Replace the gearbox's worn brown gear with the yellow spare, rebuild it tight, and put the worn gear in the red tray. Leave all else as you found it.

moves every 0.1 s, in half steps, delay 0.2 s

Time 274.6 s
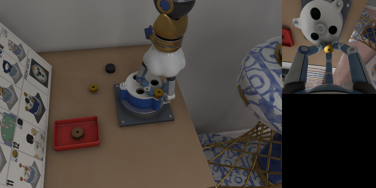C549 R515621354500600501599500484023t500480647i516511647m483509647e566499329

R500498500500384502500t500498500
R500498502500384500500t500499500i501501500
R500500502500384500500i501500500
R500500500500384500500
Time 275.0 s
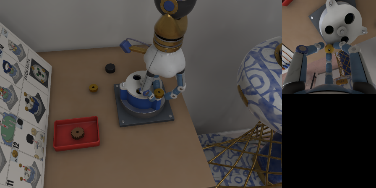C549 R515621354499600501567500574029t500477646i519512646m480511647e566495338

R500498500500384500500
R500498500500386500500
R500500500500386500500
R500500500500384500500
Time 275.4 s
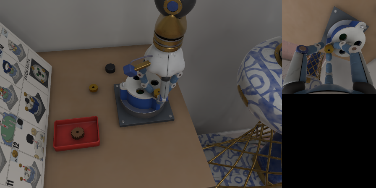C549 R515621354499600500484500599030t500477647i520511646m480511647e564493347

R500500500500384500500
R500500502500384498500
R500500502500384498500
R500498500500384500500
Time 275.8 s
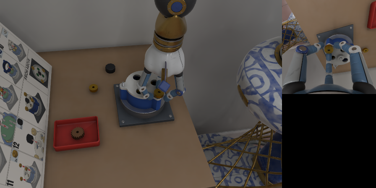C549 R515621353499600500413500549030t500477647i520511646m480511647e563491354

R500498500500384500500
R500500500500386500500
R498500500500386500500
R500500500502386500500
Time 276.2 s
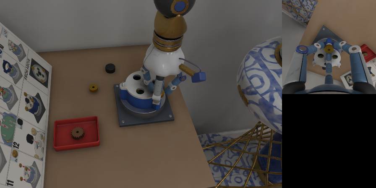C549 R515621353500600500404500472030t500477647i520511646m480511647e562491361

R500500500502384500500
R500500500500386498500
R500500500500386498500
R500500500500384500500
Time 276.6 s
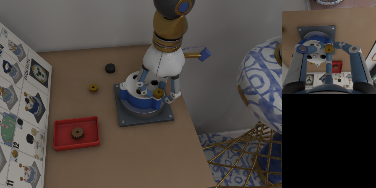C549 R515621353500600500462500408030t500477647i520511646m480511647e561492368

R500500500500384500500
R502500500500384500500
R502500500500386498500
R500500500502386498500
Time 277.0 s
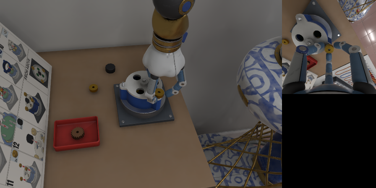C549 R515621353500600500548500412030t500477647i520511646m480511647e559493375

R500502500500384500500
R500502500500384500500t500503500i498499500m503499500
R500500500500384500500t500505500i496498500m505498500
R500500500500394498500t500505500m505497500
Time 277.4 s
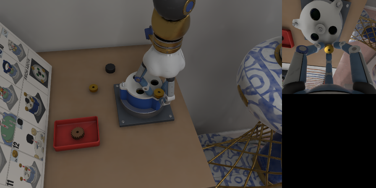C549 R515621353500600501600500494030t500477647i520511646m480511647e558495383

R502500502500434498500t500505500i496498500m505497500
R500500500t500501500i499499500m501500499
Rt500504498i496497498m507497497
R500500500t500508496i491493495m512494494
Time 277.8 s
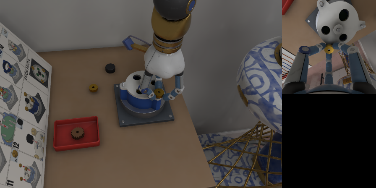C549 R515621353500600501585500553022t500481647i517510647m483509648e556498390

R500500500500508500500t500510495i489492494m514492493
R500500500500550502500t500511495i487491493m515492492
R500498500500594502500m514491492
R500498500500612500500t500512494i486492492m514490491
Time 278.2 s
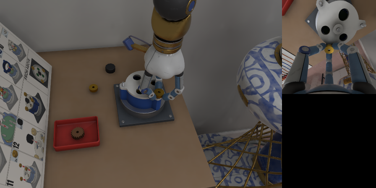C549 R515621353500600500589500547020t500483646i516509646m485509647e556499390

R498498502498614500500t500513493i484491490m516488490
R500498502500614502500t500515492i482490489m517487489
R500498502500616502500t500515492i482489489m518487488
R500496500500614500500
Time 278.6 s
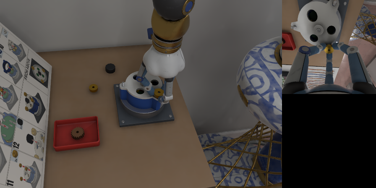C549 R515621353500600500597500475019t500483646i516509646m486510646e558495383

R500496502500614500500
R500498502500614500500
R500496500500614500500
R500496502500614500500
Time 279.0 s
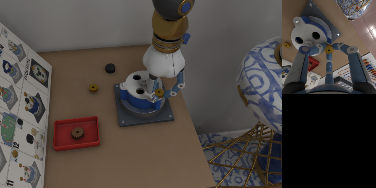C549 R515621353500600500531500405019t500483646i515509646m485509646e559493375

R500496502500614500500
R500496500500616500500m518486488
R500496500500616500500
R500496500500614500500
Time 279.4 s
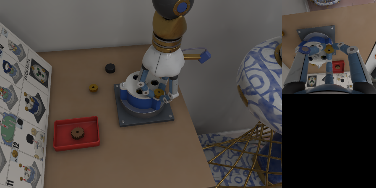C549 R515622353501600499446500416019t500483646i515509646m486509646e560492368

R500496500500614500500
R500496500500614500500
R500496500500614500500
R500496500500614500500
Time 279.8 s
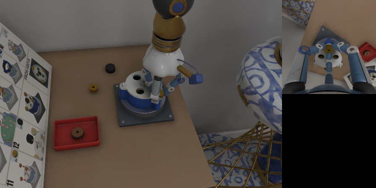C549 R515622353500600499401500490019t500482646i515509646m486509646e561492361

R500496500500614500500t500516492m517486489
R500496500500616500500
R500496500500616500500
R500496498500614500500
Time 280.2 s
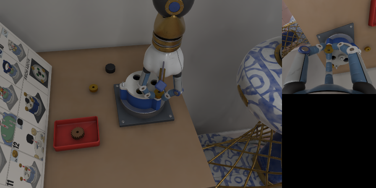C549 R515622354500600499429501571019t500482646i515509645m485508646e562492354

R500496498500614500500e511506457
R500496500500614500500
R500496500502614500500i485488490m518486488
R500496498502614500500
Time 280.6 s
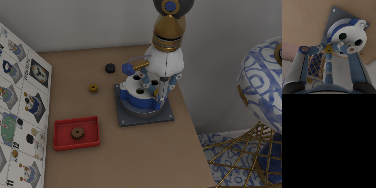C549 R515622354500600499511501599019t500482646i514509645m485508647e564493346

R500498498500614500500
R500498500500614500500
R500496500500614500500
R500496500500614500500
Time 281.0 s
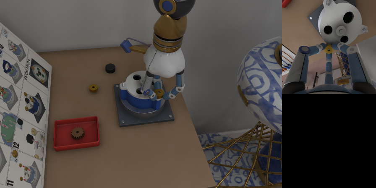C549 R515622354500600500584500554019t500482646i514509645m485508647e565496338

R500498500500608500500t500512494i488491493m514489491
R498498500502572500500t500504498i496497498m505496497
R498496500502524498500t500499500i500501500m499500500
R500498502500460500500t500499500i500501500m498500500
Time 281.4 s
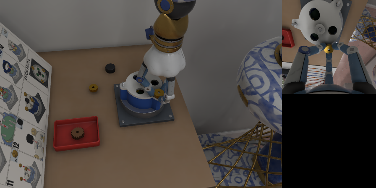C549 R515622354500600500598500483019t500482646i515509646m485509647e566499329

R500498502500408500500t500498500i501500499m498500500
R500498502500386500500t500497500i501499499m498501500
R500500500500382500500t500497500i502500500m498501500
R502500500500384500500t500498500i502501500
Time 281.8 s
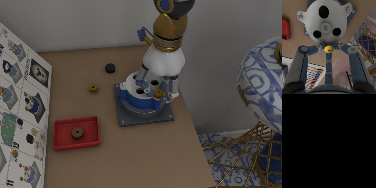C549 R515621354500600500599500516024t500480646i517511646m482510647e566498331

R502500500500384502500
R500498500500384502500m498501500
R500498502500384500500
R500500502500384500500i501500501
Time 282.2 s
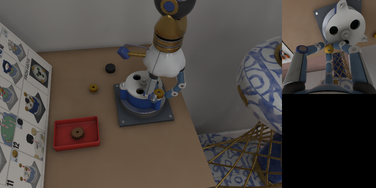C549 R515621354499600500549500587028t500478646i519511646m481511647e565495340

R500500500500384500500m500501500
R500500500500384500500t500499501i501500501
R500498500500386500500t500499500
R500498500500386500500
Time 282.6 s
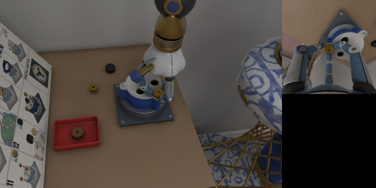C549 R515621354499600500462500592030t500478646i520512646m479512647e564492348

R500500500500384500500
R500500500500384500500
R500500500502384500500
R500500500502386498500
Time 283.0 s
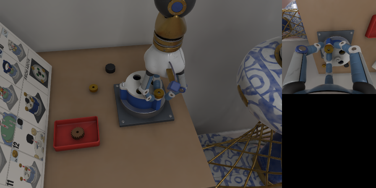C549 R515621353499600499404500528031t500477646i520512647m480512647e563491356

R500500500500386498500
R500500502500384500500
R500498502500384500500
R500500500500384498500
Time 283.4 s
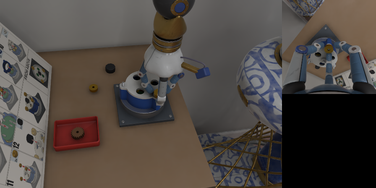C549 R515621353500600500418500443031t500477646i520512647m480512647e561491362

R500500500500384498500
R500500500500384500500
R500500500500384500500
R500500500500386500500
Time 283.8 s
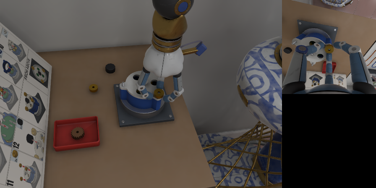C549 R515621353501600500494500400031t500477646i520512647m480512647e560492370

R500500500500386500500
R502500500502384500500
R500500500502384500500
R500500500500386498500
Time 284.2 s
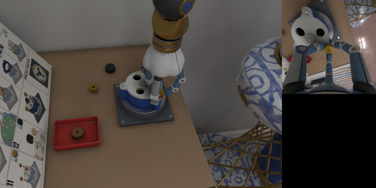C549 R515621353500600500566500425031t500477646i520512647m480512647e559494377

R500500500500386498500t500502501i497498500m503498500
R500500500500384500500t500504501i495497500m505497500
R502502500500392498500t500505500m505497500
R500502500500434498500t500506500i495497500m505497500
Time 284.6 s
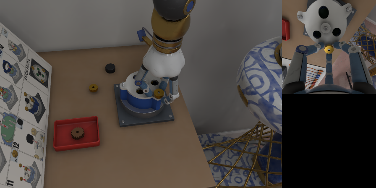C549 R515621353500600501599500516028t500478647i519511647m481511647e557496385

R498500500498478500500i499500499m501500499
Rt500506497i493494496m509495495
Rt500512494i486489491m517490490
R500500500500508500500t500516491i480486487m522487486
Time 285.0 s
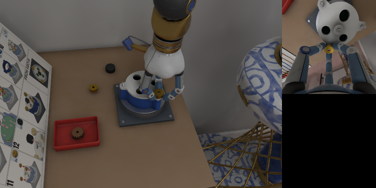C549 R515621353500600500584500554022t500482648i515511647m483510648e557498390

R500498500500546500500t500513493i484488490m519489489
R500498500500588502500t500511495i488490493m515491492
R500498500500606502500t500511494i486490492
R498498502500610500500t500513493i483490490m515488490
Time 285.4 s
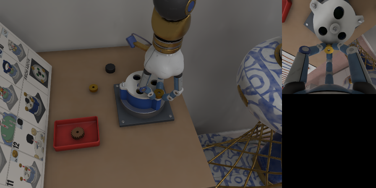C549 R515621353500600500595500531019t500483646i515509646m486510646e557498389

R498498502500610500500t500515492i480489488m516486489
R500498502500608500500t500516492i479488487m517486488
R500498502500610502500i480488488
R500498502500608502500
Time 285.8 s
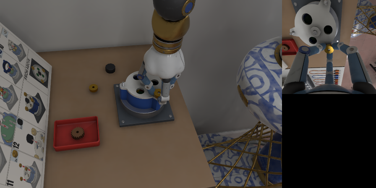C549 R515622353500600500587500450018t500482646i515509646m486510646e558495381

R500498500500608500500
R500498502500608500500
R500496502500608500500
R500496502500608500500
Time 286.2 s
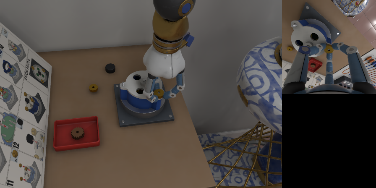C549 R515622353500600500520500402018t500483646i515509646m486510646e559493373

R500498502500608500500
R500498502500608500500m517485488
R500498502500608500500
R502498500500608500500
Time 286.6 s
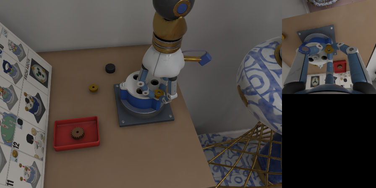C549 R515622353500600500441500419018t500482646i515509646m487511646e560492367

R502498500500608500500
R502498500500608500500
R502498500500608500500m516484489
R502498500500604500500
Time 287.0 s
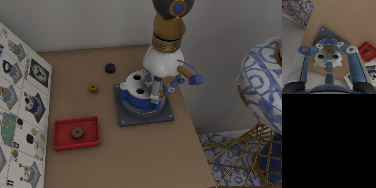C549 R515622353500600500400500490018t500482646i515509646m487510646e561492361

R502498500500586500500
R502498500500566500500
R502498500500558500500
R502498500500558500500
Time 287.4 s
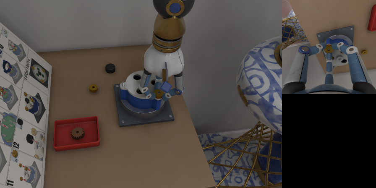C549 R515622354500600500419500558018t500482646i514509646m486509646e562492355

R500498500500558500500
R500498498498558500500
R500498498498558502500t500514494i484490491m513485491
R500498498500556500500t500512494i486491492m511486492
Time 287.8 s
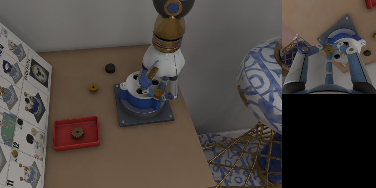C549 R515622354500600500453500588018t500482646i514509646m486509646e563492351

R502496498500556500500t500514493i485490491m514485490
R500498498500558500500t500516492i483488489m516484489
R500498498500558500500i482488488m517484488
R500498498500558500500
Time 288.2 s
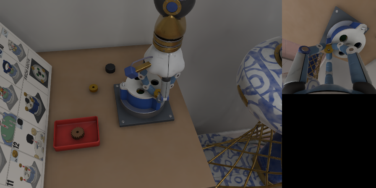C549 R515622354500600500495500600019t500482646i514508646m485509647e564493347

R500498498500558500500m516483488
R500496498500556500500
R500498498500558500500
R498498498500558500500
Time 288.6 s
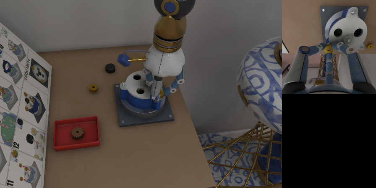C549 R515622354500600500534500594018t500482646i515508646m486509646e564494343

R498498498500558500500
R498498498500558500500i479491488m513480488
R498498500500558500500
R498498502500558500500i476494488m514484489
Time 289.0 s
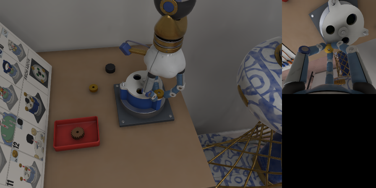C549 R515622354500600500571500570019t500482646i517506646m488511646e565495339

R500498502500558500500e505510471
R500498500500558500500t501516492i477498489m516483488
R500498500502558500500t501516492i476501489
R500498500500558500500t501515492m514480488
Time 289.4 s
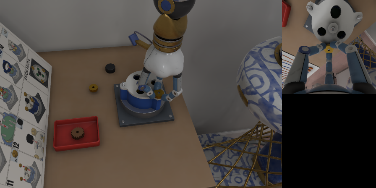C549 R515622354500600500595500532018t500483646i517502645m485509646e565497334

R500498500500560500500t501515492i475503489m514479488
R502498500500556500500
R502498500500534500500t501515493i474504489m513476488
Rt501515492i473506488
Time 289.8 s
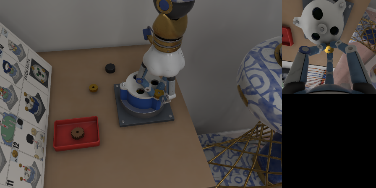C549 R515622354500600500599500483018t500483646i517501645m486511646e566500329

R500500500500498500500
hold
Rt501514493i473506488m513475487
hold
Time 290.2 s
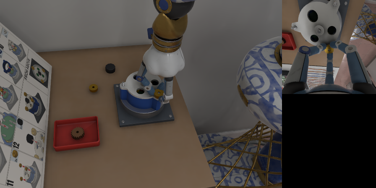C549 R515622354500600500597500476018t500484646i517502645m486512647e566500328

hold
R502498500t501512495i478504491m513481490
R502494500t500504498i493500497m505493497
R502478500500496500500t500500499i500501500m499500500
R498460500500486500500t500499500i501501500m499500500
R479458510500452500500t500499500i501501500m499500500
R459470519502416500500t500493501i506506501m494503500
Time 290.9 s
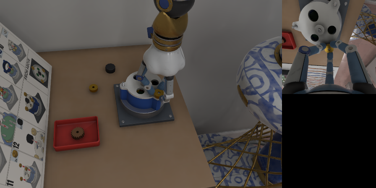C549 R515621354500600500597500476020t500482646i518501646m486512647e567499328

R446480526502398500500t500493501i505508501m493502500
R442486528500394502500t500494501i504508501m494501500
R440492531500390502500t500497500i502505500
R440498529500390502500i501503500
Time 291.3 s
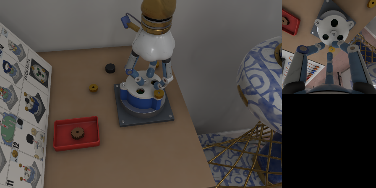C549 R507613357500600500595500532029t500477646i521507646m481513647e565496335

R438502529500390502500i500502500
R440506529500392500500
R442510528500392500500
R440516529498390502500
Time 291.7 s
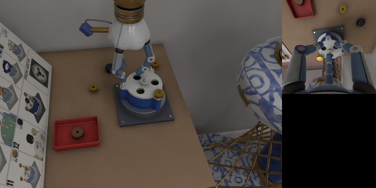C549 R495612363500600500547500588035t500475646i523512647m478513647e556499345

R444522528498390502500
R448528525500392502500
R451538523500390502500
R459546519500390500500
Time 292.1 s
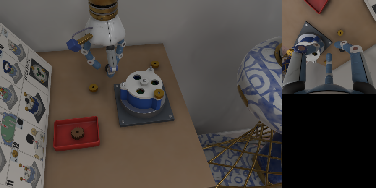C549 R482615369501600500465500594035t500474646i522513647m478513647e546506356

R468554516500390500500
R479556510498400502500
R490544504498430502500
R498530500500462500500
